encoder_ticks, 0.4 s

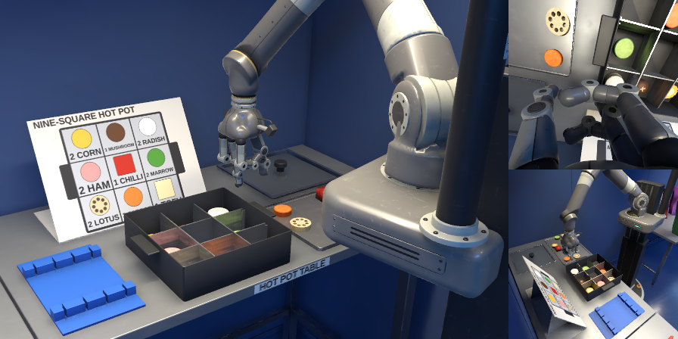R joints 36 47 27 99 -43 48 -92, 605 -146 137, 0 1 -100, 6 100 1, 62, tips 0 -77 181, 30 -26 118, 0 9 189, -30 -26 118. Torso joints 924. Base. Camera -329 878 725, 61 -70 -38, -75 -67 3
2457,2586,2361,3177,1561,2593,1005,62,0,-77,181,30,-26,118,0,9,189,-30,-26,118,924,0,0,2048

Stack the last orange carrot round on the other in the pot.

2483,2595,2321,3141,1604,2598,1096,67,0,-81,179,31,-26,118,0,13,190,-30,-26,118,924,0,0,2048
